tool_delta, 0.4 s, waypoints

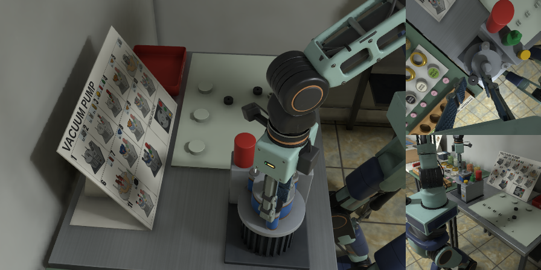R 117 667 461, 0 100 0, 60 0 80, 42. Base. Camera 873, -2 73 69, 100 2 0

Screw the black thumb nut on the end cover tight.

R500500500500500443500 B500500500
